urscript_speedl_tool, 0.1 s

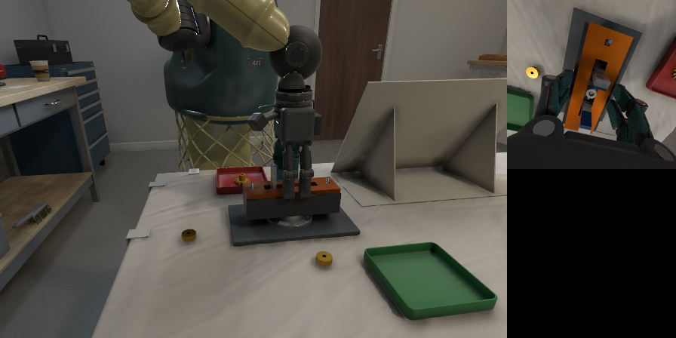R 70 243 539, 0 100 0, -14 0 99, 70. Base. Camera 334, 0 37 93, 100 1 0

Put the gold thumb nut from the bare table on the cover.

speedl(in_tool([-0.004, 0.001, -0.084, 0.00, 0.00, 0.00]), a=5)
rq_move(96)
set_base([0.000, 0.000, 0.00])
